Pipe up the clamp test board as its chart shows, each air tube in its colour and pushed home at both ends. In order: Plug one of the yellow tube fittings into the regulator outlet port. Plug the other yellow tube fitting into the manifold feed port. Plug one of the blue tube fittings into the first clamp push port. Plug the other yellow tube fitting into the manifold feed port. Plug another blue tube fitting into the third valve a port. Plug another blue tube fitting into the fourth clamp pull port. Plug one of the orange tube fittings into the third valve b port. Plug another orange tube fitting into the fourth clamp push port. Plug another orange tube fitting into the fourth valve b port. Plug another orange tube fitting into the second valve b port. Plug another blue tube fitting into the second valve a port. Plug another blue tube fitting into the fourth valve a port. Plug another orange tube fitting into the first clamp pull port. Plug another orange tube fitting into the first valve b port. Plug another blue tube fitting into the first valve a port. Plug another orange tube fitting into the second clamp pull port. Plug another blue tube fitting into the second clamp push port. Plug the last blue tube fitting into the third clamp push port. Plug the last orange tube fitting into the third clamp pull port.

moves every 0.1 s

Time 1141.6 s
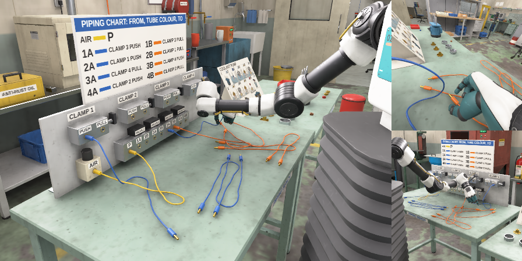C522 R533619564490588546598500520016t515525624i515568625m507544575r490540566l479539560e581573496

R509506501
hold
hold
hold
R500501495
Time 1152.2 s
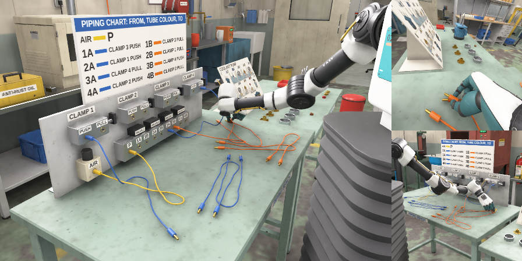C522 R545626593477589540587501549000t515536624i516557624m506544569r490540561l479539555e595570509

Rt501501500i500499500m500500497r500501498l500501499
Rt500501500i500500501m500500499
Rt500500499m500500501r500501501l500501501
Rt500502499i500498499m500500502r500500502l500500502
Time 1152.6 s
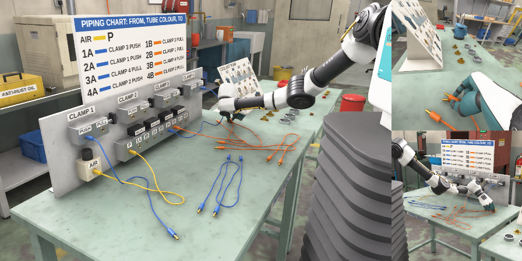C522 R545626593477589540587501549001t516535624i516558626m506544568r490541560l479540554e595570509

Rt500506498i501493497m500500501r500500501l500500501
Rt501509497i502491496m500500498r500501498l500501499
Rt501509497i501492497m500500497l500501498
Rt501509497m500500497r500501497l500501498
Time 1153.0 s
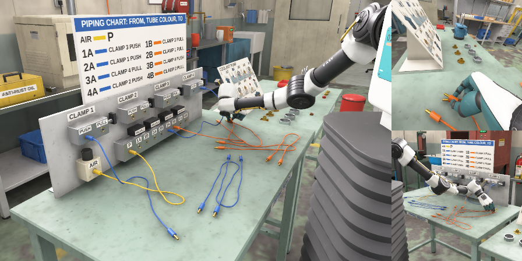C522 R545626593477589540587501549000t516536623i516556624m507544566r490542559l478541553e595570509

Rm500500497r500501497l500501498
Rl500501498
Rm500501498
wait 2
R501497499
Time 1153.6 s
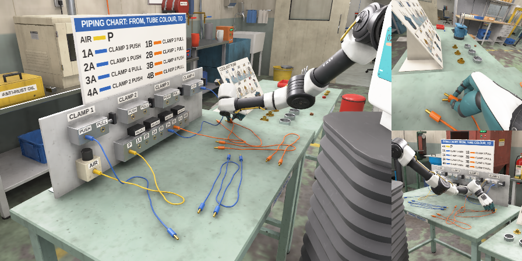C522 R545626593477589540587501549000t516537623i516556624m507545563r490543557l478542551e595570509

R501495499
R501495500
R501496501
R502497501
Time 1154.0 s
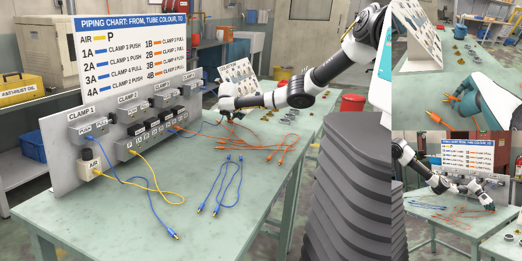C522 R545625593477589540587501549000t516537623i516556624m507545563r490543557l478542551e595570510

R502497501
R502498500
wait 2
R501498499
hold
R501498499
R501498499
hold
